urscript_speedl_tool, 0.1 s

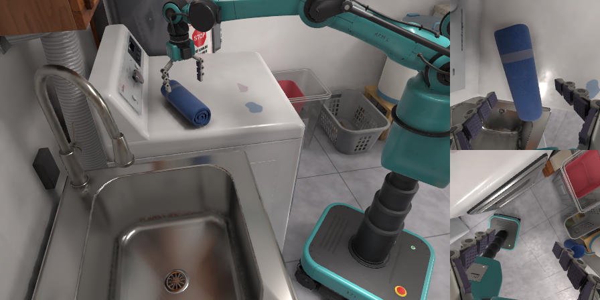R 435 433 1349, 0 100 0, 57 0 82, 116. L -153 552 1012, 0 100 0, 82 0 58, 116. Camera 1631, -1 65 76, 100 2 0

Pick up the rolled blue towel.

speedl(in_tool([0.000, 0.000, 0.000, 0.00, 0.00, 0.00]), a=5) # right
rq_move(0) # right
speedl(in_tool([-0.001, -0.005, 0.123, 0.00, 0.00, 0.00]), a=5) # left
rq_move(0) # left
